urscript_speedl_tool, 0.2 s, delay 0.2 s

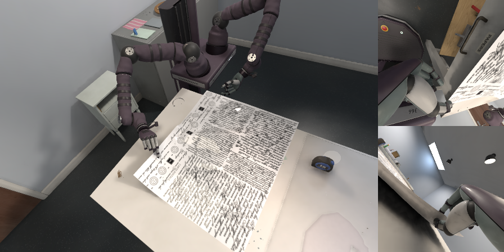R -269 809 405, 26 52 -81, 51 -79 -34, 0, tips 15 35 139, 15 44 142, 7 37 66, -9 36 57, -23 35 52. L 106 854 861, -92 -2 -40, 1 -100 3, 24, tips 15 -14 140, 15 -71 141, 6 -35 80, -9 -32 70, -22 -32 63. Camera 1754, -11 81 57, 99 13 0

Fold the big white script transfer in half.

speedl(in_tool([0.000, 0.000, 0.000, 0.00, 0.00, 0.00]), a=5) # right
rq_move(255) # right
set_thumb([0.000, 0.000, 0.000]) # right
set_index([0.000, 0.000, 0.000]) # right
set_middle([0.000, 0.000, 0.000]) # right
set_ring([0.000, 0.000, 0.000]) # right
set_little([0.000, 0.000, 0.000]) # right
speedl(in_tool([-0.001, -0.003, 0.000, 0.00, 0.00, 0.00]), a=5) # left
rq_move(200) # left
set_thumb([0.000, 0.000, 0.000]) # left
set_index([0.000, 0.000, 0.000]) # left
set_middle([0.000, 0.000, 0.000]) # left
set_ring([0.000, 0.000, 0.000]) # left
set_little([0.000, 0.000, 0.000]) # left
